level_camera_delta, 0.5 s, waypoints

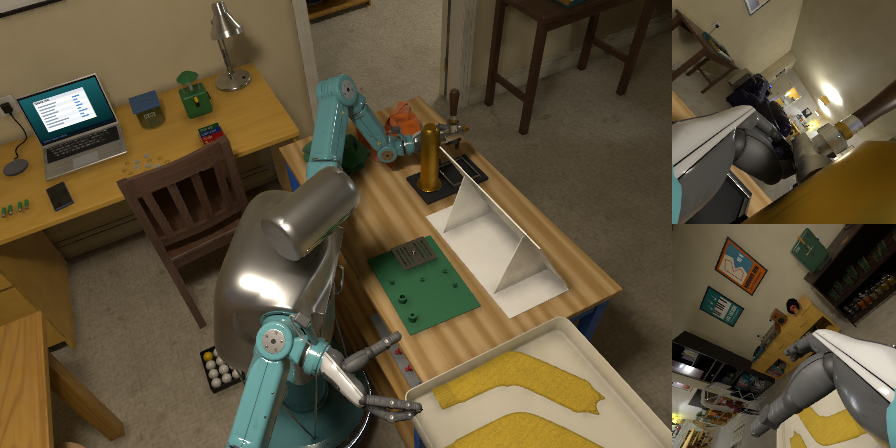R 21 814 407, 98 0 19, 19 29 -94, 96, tips 15 -12 123, 21 106 124, 4 106 125. L 255 1059 1299, 79 -16 -59, -60 -1 -80, 6, tips 15 -31 123, 17 -60 124, 7 -44 64. Base. Camera 1223, -8 73 68, 99 11 0

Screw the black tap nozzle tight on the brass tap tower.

R500500500500500500500 L501500499501497500494t500496499i500504499m500499499 B500500500
